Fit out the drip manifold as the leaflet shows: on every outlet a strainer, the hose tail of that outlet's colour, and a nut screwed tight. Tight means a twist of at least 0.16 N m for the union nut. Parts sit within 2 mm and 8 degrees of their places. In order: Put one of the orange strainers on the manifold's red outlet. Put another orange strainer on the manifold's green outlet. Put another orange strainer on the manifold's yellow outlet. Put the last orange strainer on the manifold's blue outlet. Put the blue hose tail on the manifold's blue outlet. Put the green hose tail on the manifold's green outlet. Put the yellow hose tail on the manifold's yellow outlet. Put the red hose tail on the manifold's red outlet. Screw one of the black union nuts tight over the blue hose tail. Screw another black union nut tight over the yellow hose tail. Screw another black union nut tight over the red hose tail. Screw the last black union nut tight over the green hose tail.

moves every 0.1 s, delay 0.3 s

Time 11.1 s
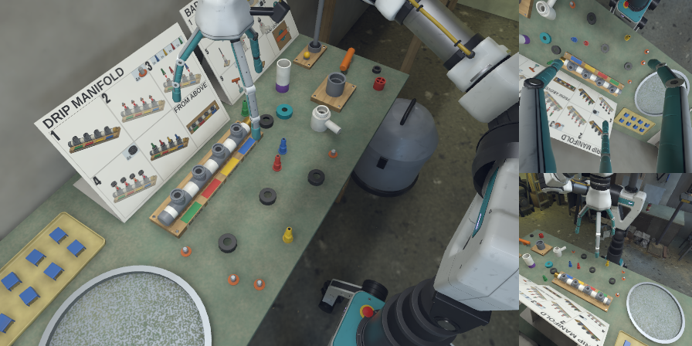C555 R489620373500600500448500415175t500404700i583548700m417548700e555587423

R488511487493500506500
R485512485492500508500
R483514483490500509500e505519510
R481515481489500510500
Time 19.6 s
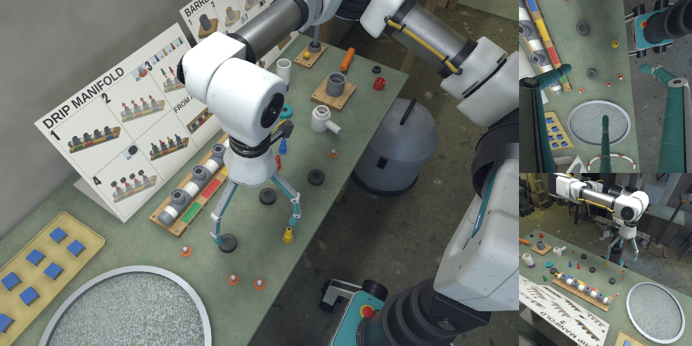C555 R498657335499600500527500404142t500423700i567539700m433538700e544587411

R504529482t500511500i491494500m509494500
R504530483500499500500t500511500i490494500m510494500
R504530483t500511500i490494500m510494500
R504529483500499500500t500512500i490494500m510494500
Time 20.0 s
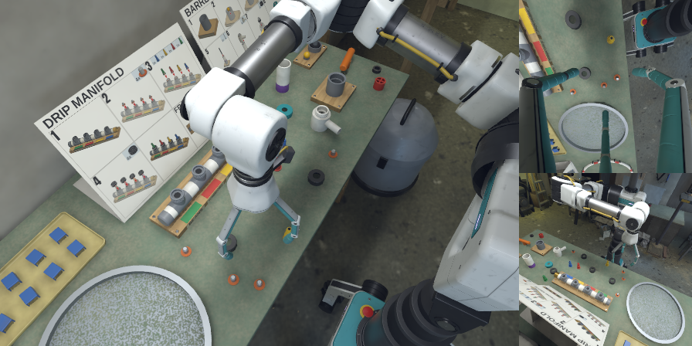C555 R499667329500600500529500404112t500438700i555531700m446531700e540591408

R504530483t500512500i490494500m510494500
R503530483500498501500t500512500i490494500m510494500
R503530484t500512500i489494500m511494500
R503529486t500512500i489494500m511494500
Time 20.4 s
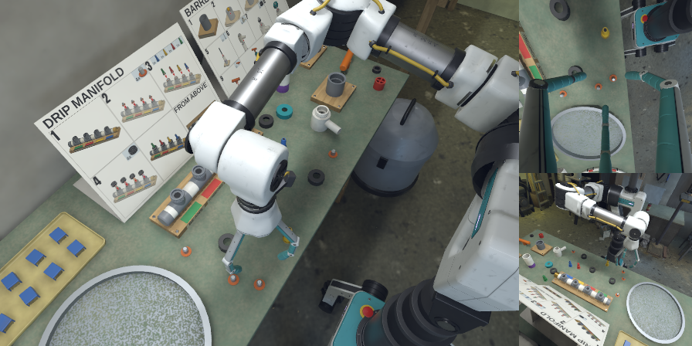C555 R501677324500600500530500404082t500453700i542524700m459524700e536596405

R503527487500499500500t500513500i489494500m511494500
R502524490t500513500i489494500m511494500
R501520493500499500500t500506500i490494500m509495500
R501514496t500505500i495497500
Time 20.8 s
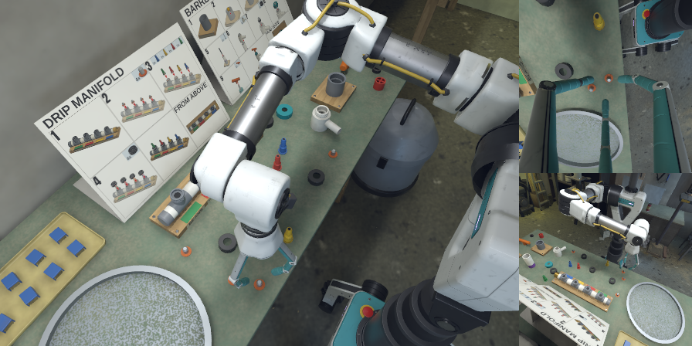C555 R501687319499600500531501405050t500469700i528516700m472516700e533602401

R501509498t500504499i497498499m504498499
Rt500510497i491495496m510494496
Rt500500499i499500500m501500500
Rt500497501i502501501
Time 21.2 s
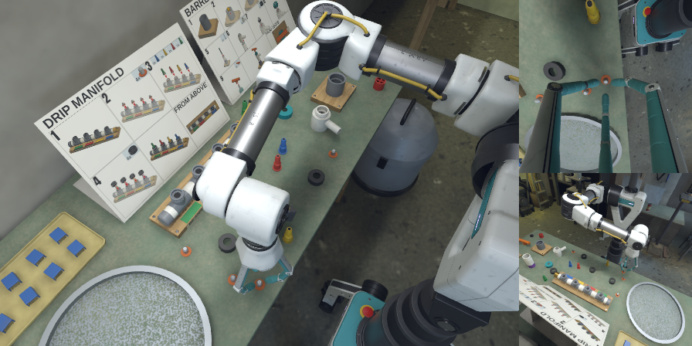C555 R502694317500600500532500405027t500480700i517510700m483510700e531606399

Rm495503502
hold
hold
R501506499
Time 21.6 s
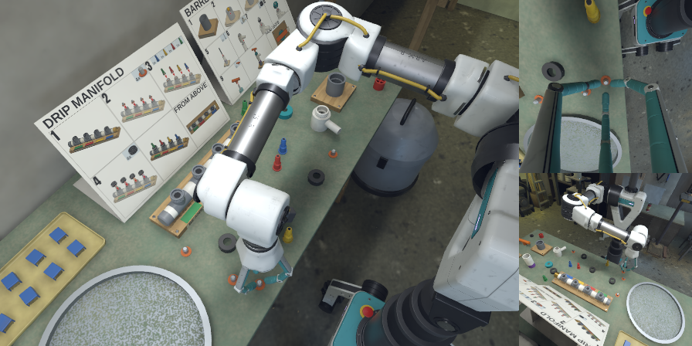C555 R502695317500600500532500405023t500482699i516509699m485509699e531606399

R501512499
R501516499
R501515499
R501513499
R500509499
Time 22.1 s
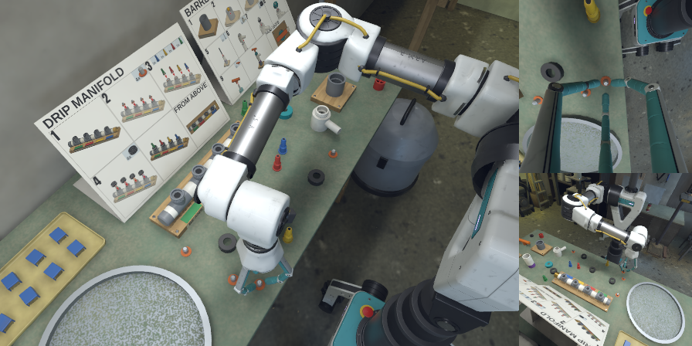C555 R502697317500600500532500405025t500481699i516509699m484510699e531607399

R500505499
hold
hold
hold
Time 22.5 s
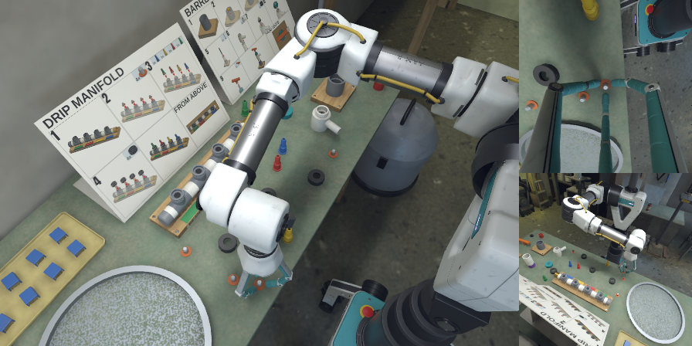C555 R502701317500600500532500405025t500481699i516509699m484510699e531610399

R501499499500501500500t500503500i498499500m502498500
R500499499500503500500t500505500i496498500m504497500
R500499499500504500500t500505500m504497500
R500499498500504500500t500505500i496498500m504498500
R501500498500504500500t500505500i496498500m504498500
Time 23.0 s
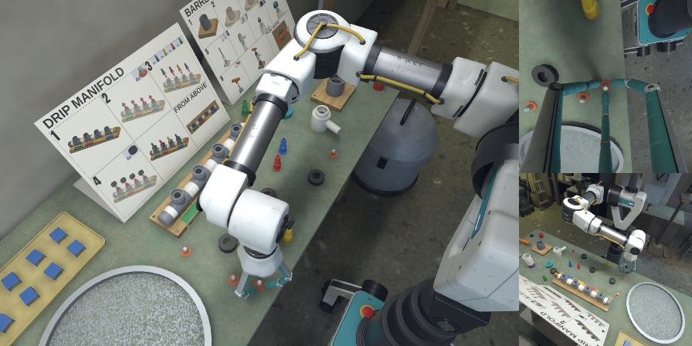C555 R502702317500600500531500405022t500483699i515509699m485509700e531610399

R501499499500505500500t500505500i496498500m504498500
R500493499500506500500t500501500i496498500m505497500
R499486502500507500500t500503499i496497499m505497498
R494478509500509500500t500507497i491494496m510494495
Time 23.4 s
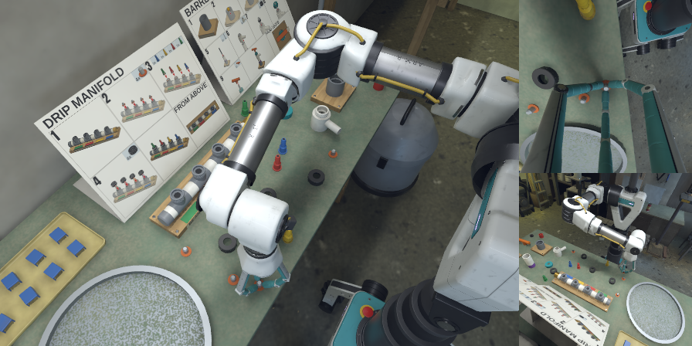C555 R502702317500600500527500404011t500489700i511506699m489506700e531610399

R489473520500512500500t500512495i486492493m514492493
R481469534500513500500i486493494m513493494
R475468543500514500500t500510496
R471470550500514500500t500509497
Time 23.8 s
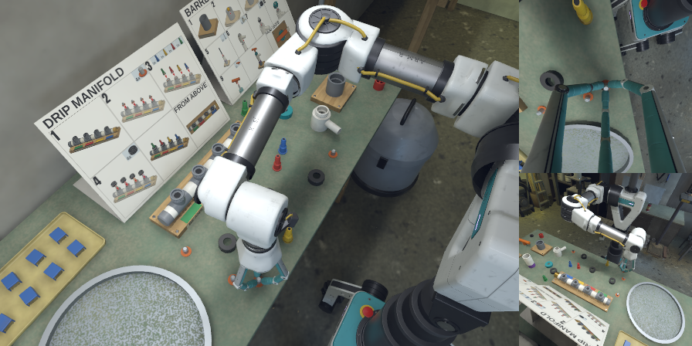C555 R502698318500600500520500402009t500490699i510505700m491505700e532609400

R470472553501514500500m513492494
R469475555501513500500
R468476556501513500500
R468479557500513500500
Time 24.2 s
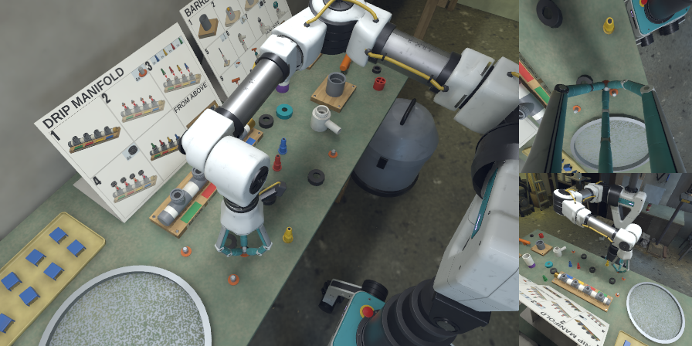C555 R494688331500600500504500400007t500491699i510506699m491505699e537604408

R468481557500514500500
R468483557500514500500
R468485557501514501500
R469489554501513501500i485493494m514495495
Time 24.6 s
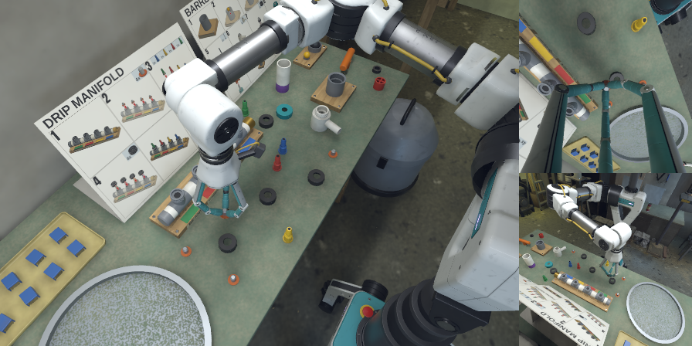C555 R483681350500600500489500401007t500491699i510506699m491505699e543601415

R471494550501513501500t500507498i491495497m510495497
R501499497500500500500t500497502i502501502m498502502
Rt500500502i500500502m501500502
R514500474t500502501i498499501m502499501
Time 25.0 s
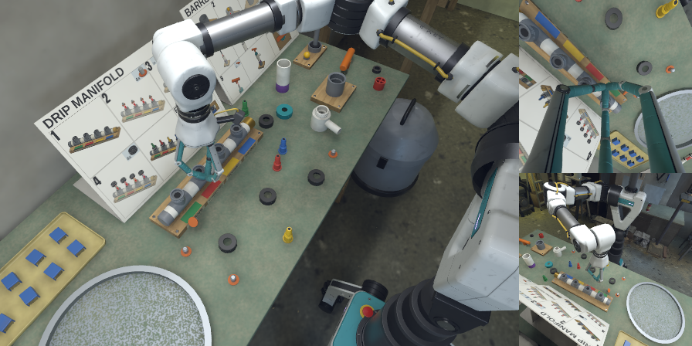C555 R471675372500600500471500404000t500495697i505503697m495503697e546600419

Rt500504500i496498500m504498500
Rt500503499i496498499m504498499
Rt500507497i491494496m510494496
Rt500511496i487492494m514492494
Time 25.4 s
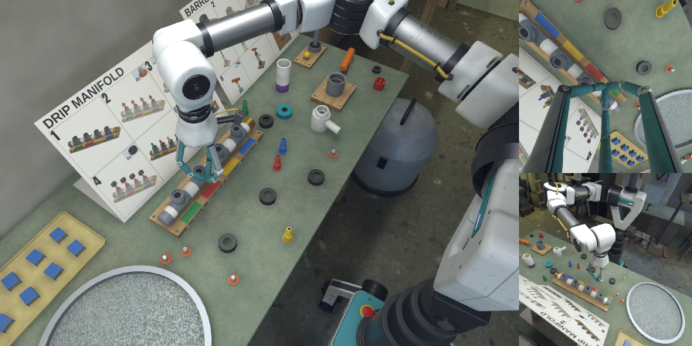C555 R472676369500600500472500404000t500494700i506504700m494503700e546600419

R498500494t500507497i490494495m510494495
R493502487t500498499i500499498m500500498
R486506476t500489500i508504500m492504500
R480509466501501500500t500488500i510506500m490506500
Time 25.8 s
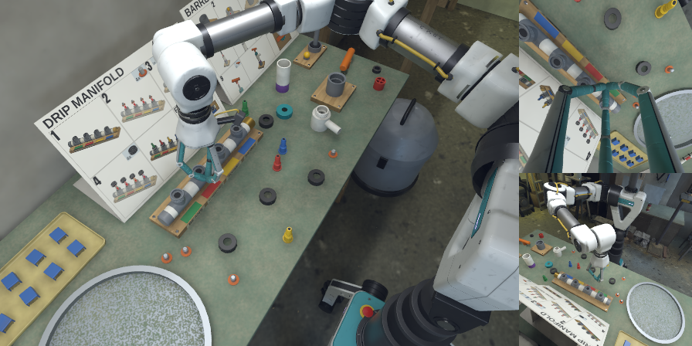C555 R472676369500600500473500404000t500496699i505503700m495503700e546600419

R475512458t500491501
R471514452501502500500
R469516449
R468518448
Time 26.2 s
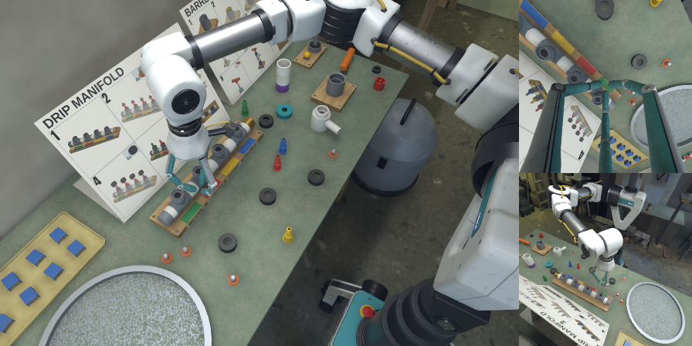C555 R468678361500600500472500404018t500484699i513508699m487507699e542601414

R470520450500501501500
R472522454
R478522462500502501500
R484523471
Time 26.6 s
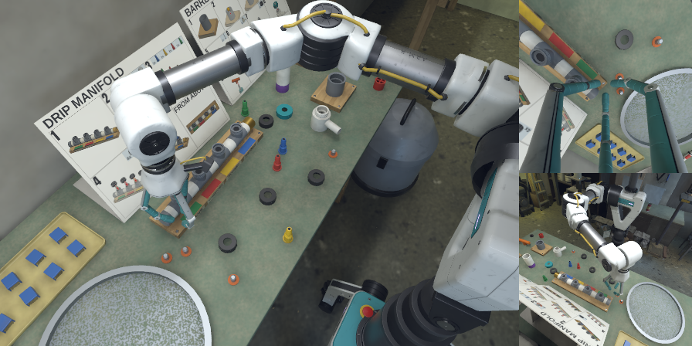C555 R457684345501600500471501404022t500482700i515509699m485509699e531605397

R490520482
R495516491
R498509496
R500504499
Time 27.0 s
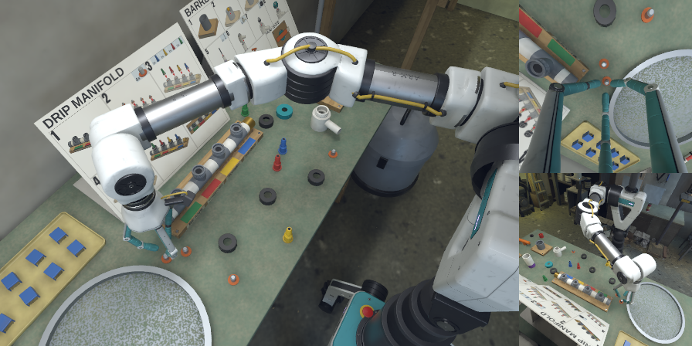C555 R450692333501600500469501405022t500482700i515509699m485509699e524611382

hold
hold
hold
hold
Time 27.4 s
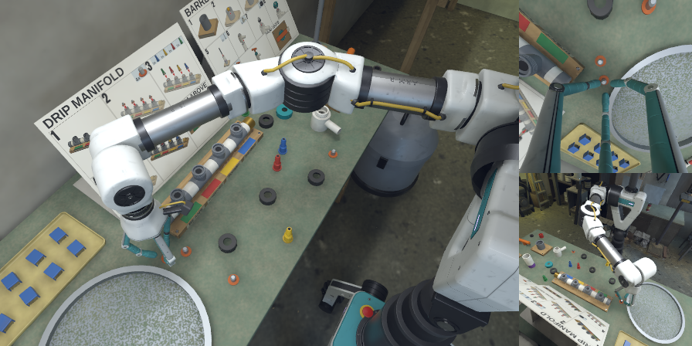C555 R449695331500600500469500405022t500482700i515509699m485509699e523613379

hold
R501499500
R502499501
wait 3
R501505500
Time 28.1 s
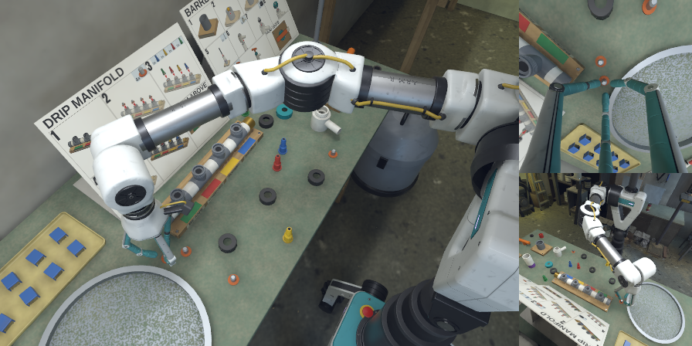C555 R449695332500600500469500405022t500482700i515509699m485509699e523613380

R501510502
R501515502
R501514501
R501511499
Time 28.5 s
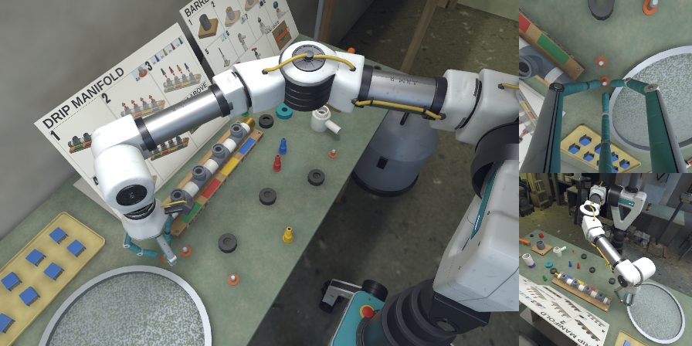C555 R449695332500600500469500405022t500482700i515509699m485509699e524613380

R501508499
hold
hold
hold
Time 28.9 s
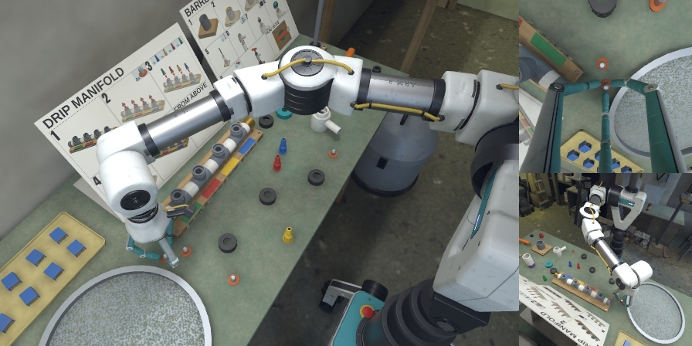C555 R449701333500600500469500405022t500482700i515509699m485509699e524616380

hold
R501500499500501500500t500505500i497498500m504498500
R501499499500503500500
R501499499500504500500t500505500i497498500m504498500
R500499499500505500500t500505500i497498500m504497500
R500499499500504500500t500505500i497498500
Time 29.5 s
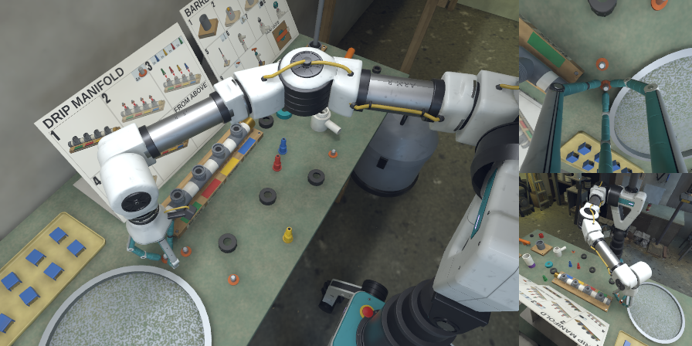C555 R449702333500600500469500405020t500484700i514509699m486508699e524617380

R501498499500504500500t500506500i496498500m504497500
R501493499t500503498i496498498m504498498
R501487500t500507497i491494496m510494496
R502477504500500500500t500510495i486491494m515492493
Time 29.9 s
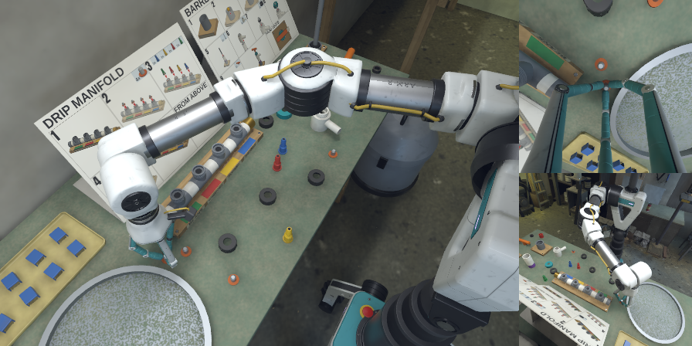C555 R449702333500600500464500407010t500490700i511507699m490506700e524617380

R505469511500499500500m514492494
R508462523500498500500
R512461534500498500500
R515463543500498500500i486493495
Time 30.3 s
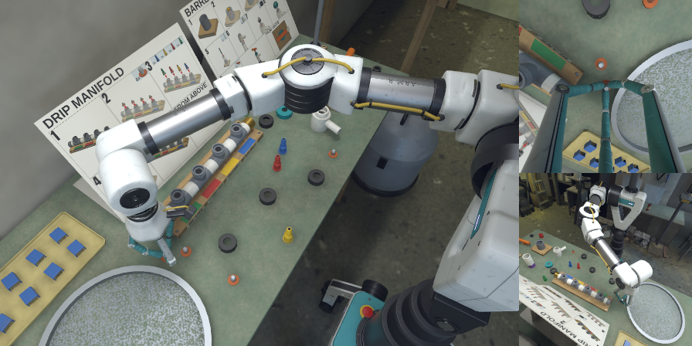C555 R449699333500600500462500407008t500491699i510506699m491505699e524615381

R517467548500498500500
R518471551500498500500
R518475553500498499500
R519479555500498499500
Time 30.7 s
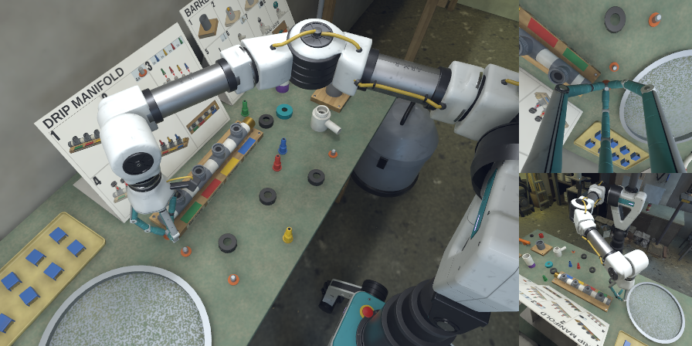C555 R452686343500600500464500407007t500492699i510506699m491505699e528608391

R519484555
R518489553501498499500
R516494548
R513502538500498500500
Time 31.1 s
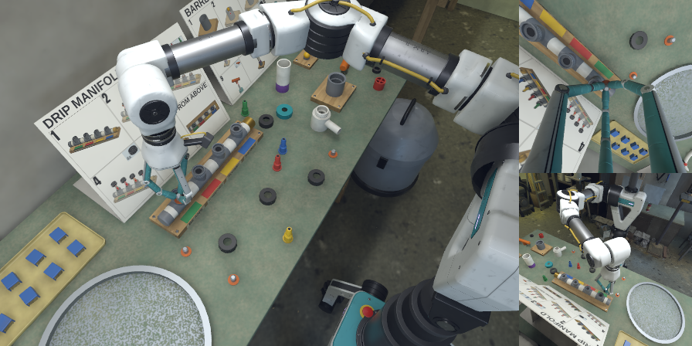C555 R458678361500600500466500406007t500492699i510506699m491505699e536603406

R510510527500499500500
R506513515
R503513506
R501509501
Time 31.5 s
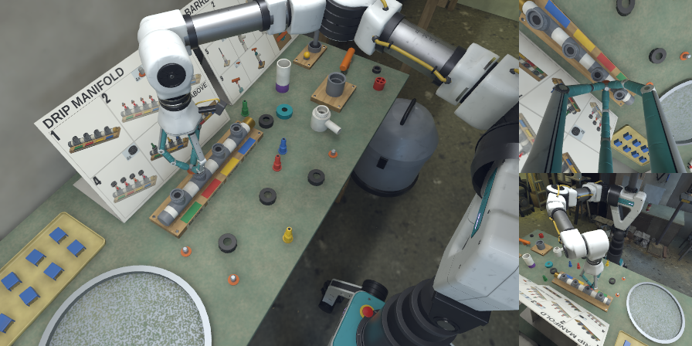C555 R463675376500600500468500405007t500492699i510506699m491505699e544602417

R501506499t500509497i486492494m514493494
hold
hold
hold
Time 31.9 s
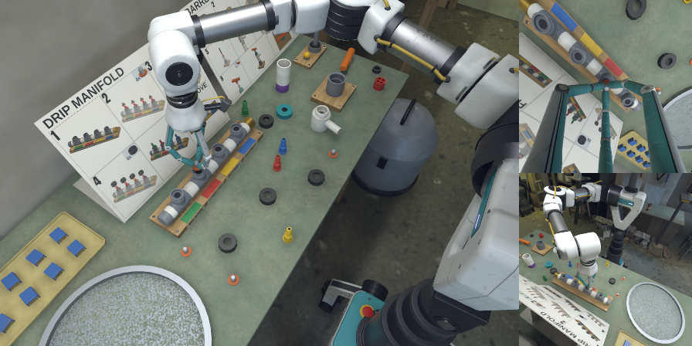C555 R465680382500600500469500405007t500492699i510506699m491505699e546604419

R500503499
R500506500500499500500
R500509500500493500500
R500509499500486500500
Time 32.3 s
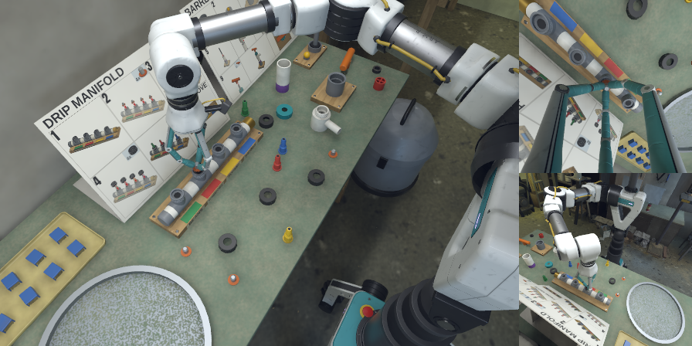C555 R465681382500600500469500405007t500492699i510506699m491506699e546604419

R500507499500482500500
R500505499500481500500
R500503499501486500500
hold
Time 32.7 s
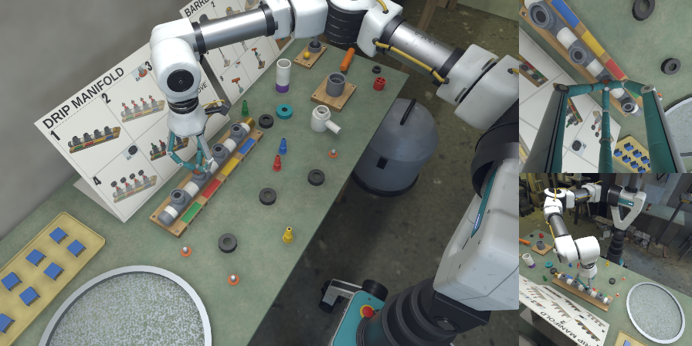C555 R465684382500600500478500402007t500492699i510506699m491506699e546606420

hold
hold
R500500499500500500500
hold
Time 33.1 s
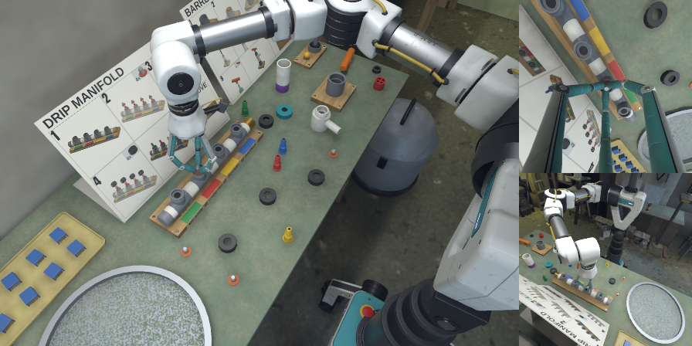C555 R465685382500600500493500400007t500492699i510506699m491505699e546607419

R500500498500499500500t500504499i493497498m507497498
R501500498500498500500t500501500i499500500m500500501
R501500498500497500500t500499500i501500500m499500500
R501500499500496500500t500499500i501501500m499501500
R500497499t500498500i502501500m499501499
R500491499500499500500t500497500i502501500m498502500
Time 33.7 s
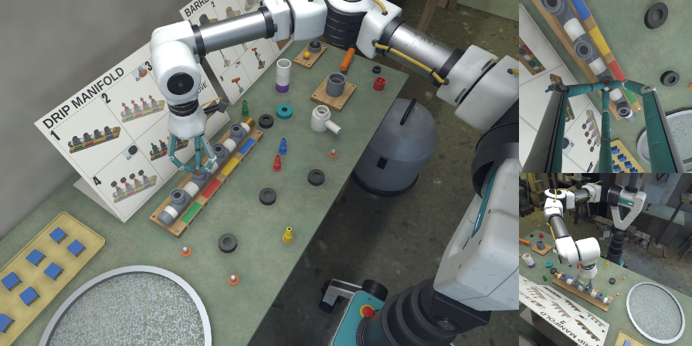C555 R465685382500600500494500400009t500491699i510507699m491506700e545607419

R500485493500502500500t500491500i505503500m494503500
R499481483500504500500t500493500i504502500
R497484468500505500500i502501500
R495491454500505500500e484493479
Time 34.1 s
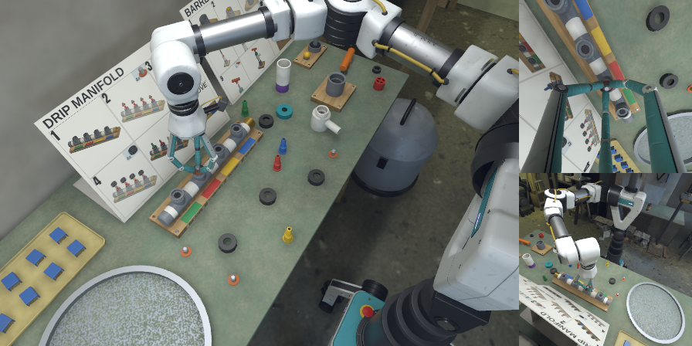C555 R465685382500600500497500400013t500489699i513508699m489507699e546607419

R494500444500505500500
R494506441500505500500
R494511440500505500500
R494515441500505500500
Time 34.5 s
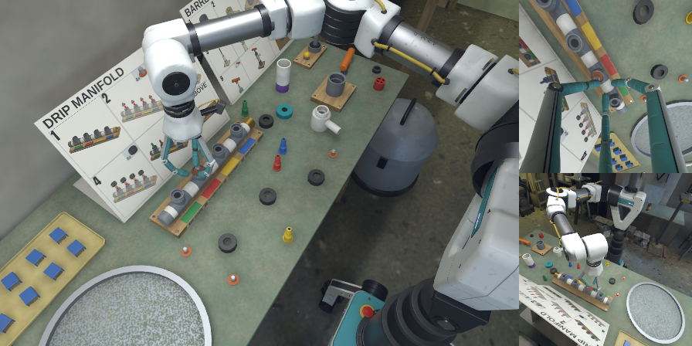C555 R464680374500600500492500400025t500482699i516510699m483510699e543604415

R494519443500505500500
R495521447500506500500
R496522455500505501500
R497523465500504501500
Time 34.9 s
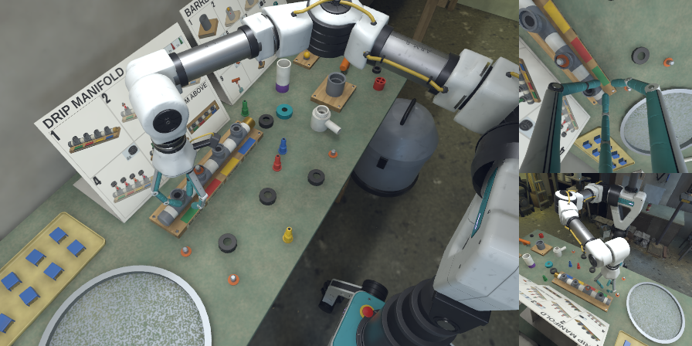C555 R461683355500600500487500401025t500482699i516510699m483510699e535605405

R498521478500503501500
R499516488
R500510495
hold
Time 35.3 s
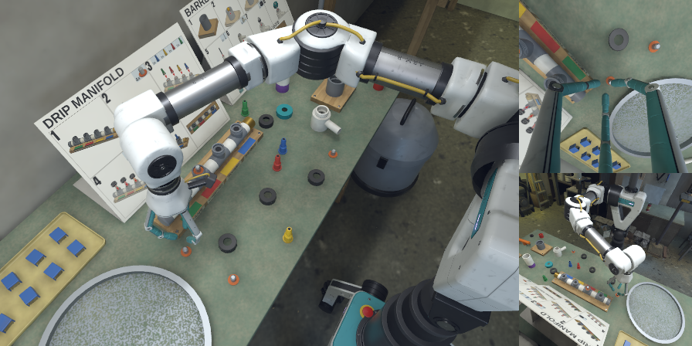C555 R460690339500600500481500402025t500482699i516510699m483510699e529609395

hold
R501500499
hold
hold
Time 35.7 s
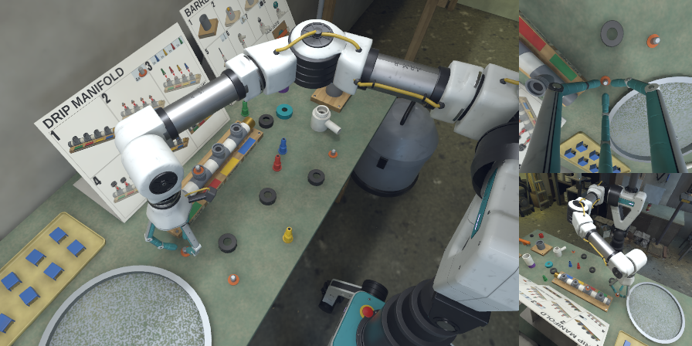C555 R459695336500600500479500402025t500482699i516510699m483510699e528611393

R501505499
R501511499
R500515499
R500515498
R500512498
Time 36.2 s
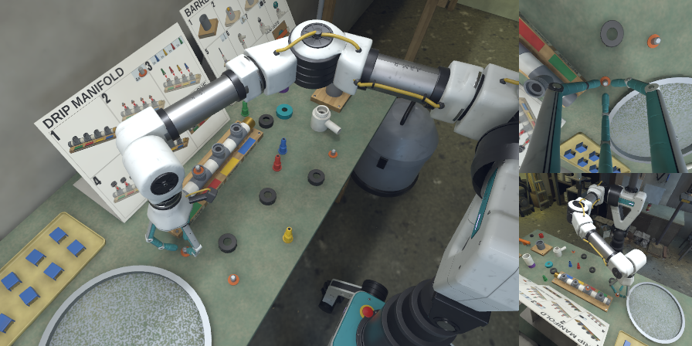C555 R460696336500600500479500402025t500482699i516510699m483510699e528611393

R501509498
R500505499
hold
hold
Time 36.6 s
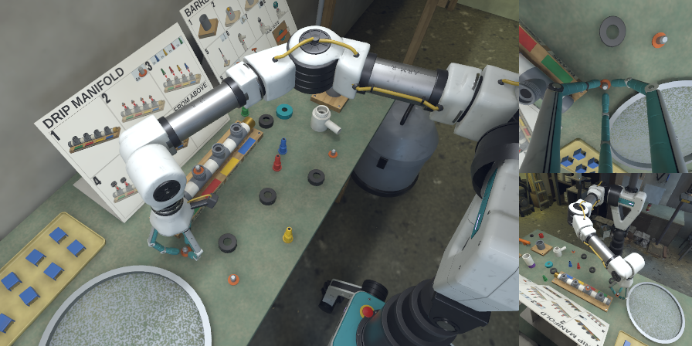C555 R460701336500600500479500402025t500482699i516510699m483510699e528614392

hold
R501499499500502500500t500502500i498499500m502499500
R501499499500503500500t500504500i496498500m504498500
R501499499500504500500i496498500m504498500
R500499499500504500500t500504500i496497500m504498500
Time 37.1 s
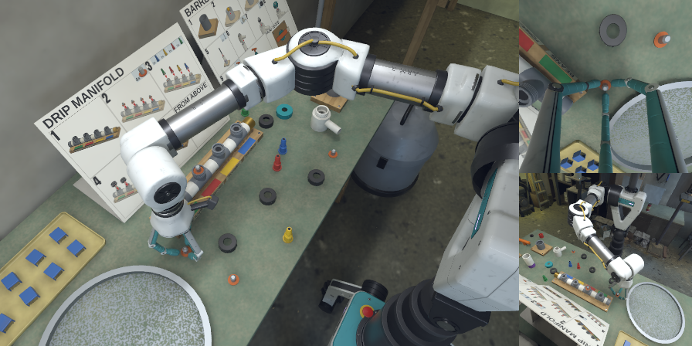C555 R459702336500600500479500402025t500482699i516510699m483510699e528615392

R500499499500505500500t500504500i496497500m504497500
R500498499500504500500t500504500i496497500m504497500
R501493499t500504500i496498500m504497500
R500487500t500501500i497499499m503499499
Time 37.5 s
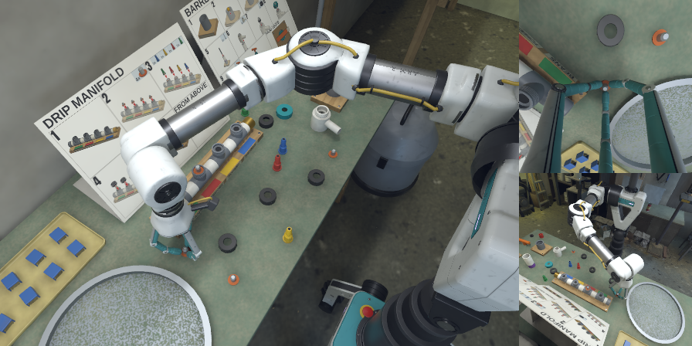C555 R460702336500600500475500403014t500487699i511507699m488507699e528615392

R499479506501499500500t500505498i492496497m508496497
R498472513501498500500t500509496i487493494m513493494
R496466523500497500500t500510496i487492494m514492494
R494462532i487492494
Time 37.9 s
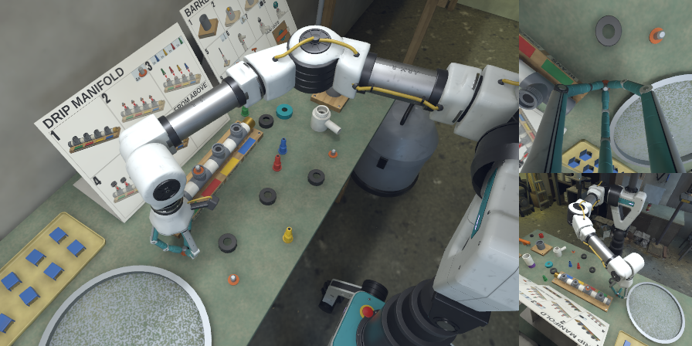C555 R459700337500600500472500404010t500489700i510506700m490506700e528614393

R493461539500497500500
R492463542
R492467542500497500500
R492474540
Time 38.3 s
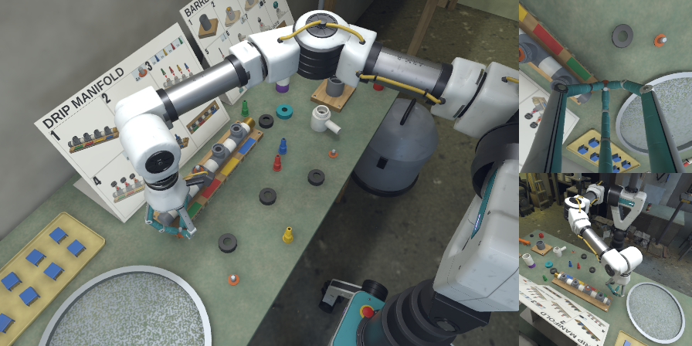C555 R458689345500600500475500403008t500490699i509505699m491505699e530609396

R493486533501498499500
R495497526501498499500
R497505515
R499509506
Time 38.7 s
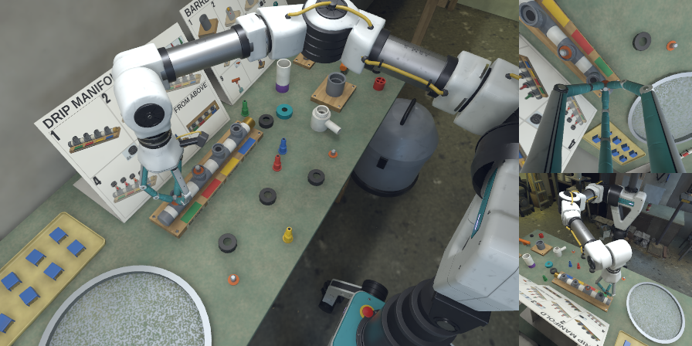C555 R455679359500600499478499403008t500490699i509505699m491505699e533604402

R500508501
R501506499
hold
R501500499500500501500
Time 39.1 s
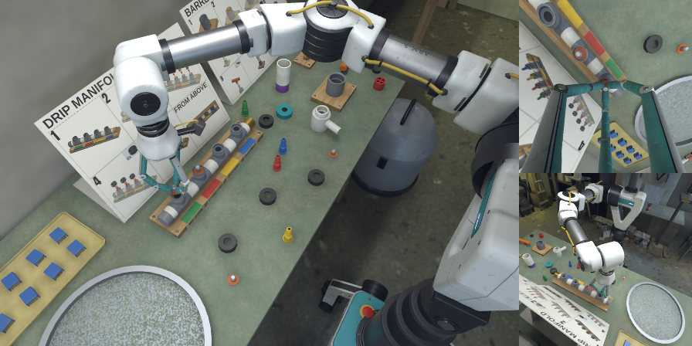C555 R454680365501600500479500402008t500490699i509505699m491505699e534604403

R500499498
hold
hold
hold
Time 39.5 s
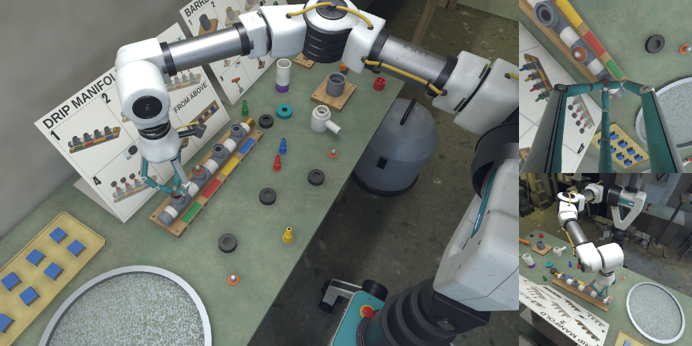C555 R454681365501600500479500402008t500490699i509505699m491505699e534605404

hold
R501502499
R501505498500499500500
R501508498500493500500
R500508498500487500500
R500507499500482500500
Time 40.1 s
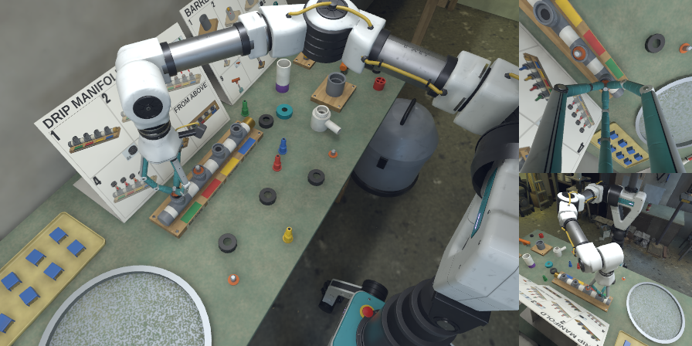C555 R454682365500600500479500402008t500490699i509505699m491505699e534605404

R500505499500481500500
R500503499500486500500
hold
hold
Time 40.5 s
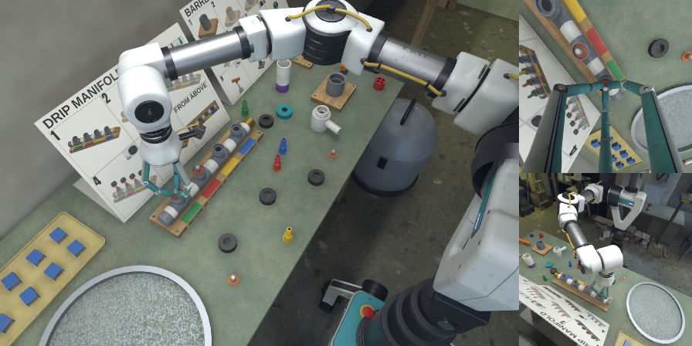C555 R454684364500600500491500400008t500490699i509505699m491505699e534607404

hold
hold
R501500498501498500500t500504499i493497498m507497498
R501500498501497500500t500499500i500500501m500500501
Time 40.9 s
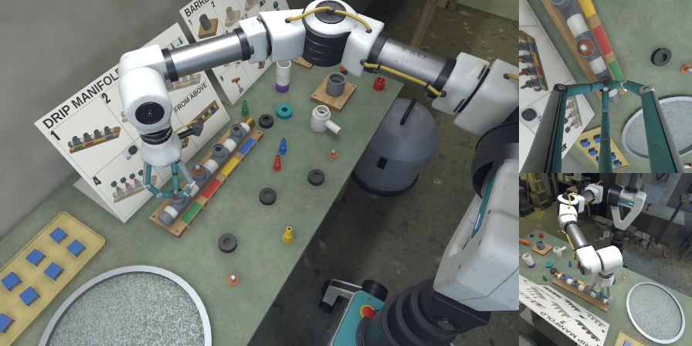C555 R454685365500600500503500400008t500490699i509505699m491505699e534608404

R500500499500496500500i501500500m499500500
R500499499500496500500t500499500i501501500m499501500
R500493499500496500500t500498499i502501499m498501499
R502486497t500497500m497502500
